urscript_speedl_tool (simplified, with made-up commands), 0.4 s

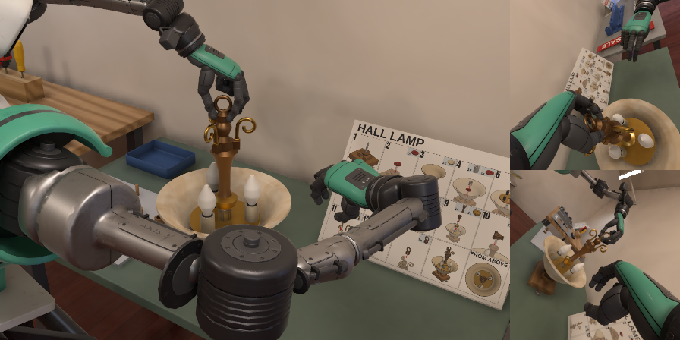R 138 512 826, -10 81 58, -62 -50 60, 28, tips 15 25 124, 24 68 125, 6 69 125, -10 40 66, -21 39 60. L -57 420 1014, 0 100 1, -100 0 -3, 16, tips 14 -30 124, 27 -60 125, 4 -62 124, -10 -43 56, -22 -41 51. Base. Camera 1504, 1 47 88, 100 -1 0

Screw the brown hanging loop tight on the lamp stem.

right: speedl(in_tool([0.000, 0.000, 0.000, 0.00, 0.00, 0.00]), a=5)
right: rq_move(179)
right: set_thumb([0.000, 0.000, 0.000])
right: set_index([0.000, 0.000, 0.000])
right: set_middle([0.000, 0.000, 0.000])
right: set_ring([0.000, 0.000, 0.000])
right: set_little([0.000, 0.000, 0.000])
left: speedl(in_tool([0.001, 0.002, 0.000, 0.01, 0.01, 0.73]), a=5)
left: rq_move(251)
left: set_thumb([0.000, 0.000, 0.000])
left: set_index([0.000, 0.000, 0.000])
left: set_middle([0.000, 0.000, 0.000])
left: set_ring([0.000, 0.000, 0.000])
left: set_little([0.000, 0.000, 0.000])
set_base([0.000, 0.000, 0.000])
